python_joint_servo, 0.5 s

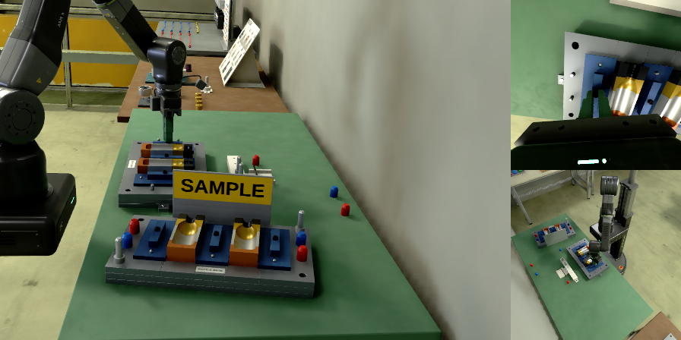R joints -49 35 101 0 44 35, 387 274 931, 0 0 -100, 24 -97 0, 9. Torso joints 487. Base. Camera 423 -1146 1412, 13 92 -37, 99 -12 6
arm.servo_j([-0.849, 0.610, 1.762, 0.003, 0.767, 0.608])
arm.gripper.move(0.009)
torso.move(0.487)
base.move(0.000, 0.000, 0.000)

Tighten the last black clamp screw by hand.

arm.servo_j([-0.849, 0.609, 1.767, -0.001, 0.755, 1.792])
arm.gripper.move(0.000)
